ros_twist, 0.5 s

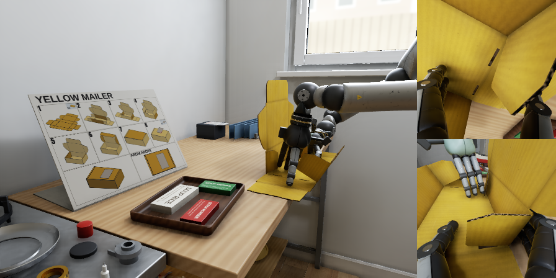R 562 -88 867, 45 85 -27, 89 -40 22, 102, tips 0 -60 145, 23 58 146, 0 60 146, -23 59 147. L 582 129 862, 17 2 -98, -11 99 0, 126, tips 0 75 145, 23 -75 146, 0 -74 147, -23 -81 144. Base. Camera 549 1008 1138, 30 -93 -20, -95 -31 -1

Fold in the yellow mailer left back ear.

right_twist: {linear: {x: 0.000, y: 0.000, z: 0.026}, angular: {x: 0.00, y: 0.00, z: 0.00}}
right_gripper: {position: 0.106}
right_thumb: {thumb_x: 0.000, thumb_y: -0.003, thumb_z: 0.000}
right_index: {index_x: 0.000, index_y: 0.000, index_z: 0.000}
right_middle: {middle_x: 0.000, middle_y: 0.000, middle_z: 0.000}
right_ring: {ring_x: 0.000, ring_y: 0.000, ring_z: 0.000}
left_twist: {linear: {x: 0.001, y: 0.001, z: -0.007}, angular: {x: 0.00, y: 0.00, z: 0.00}}
left_gripper: {position: 0.126}
left_thumb: {thumb_x: 0.000, thumb_y: 0.000, thumb_z: 0.000}
left_index: {index_x: 0.000, index_y: 0.002, index_z: 0.001}
left_middle: {middle_x: 0.000, middle_y: 0.000, middle_z: 0.000}
left_ring: {ring_x: 0.000, ring_y: 0.013, ring_z: 0.006}
cmd_vel: {linear: {x: 0.000, y: 0.000}, angular: {z: 0.000}}
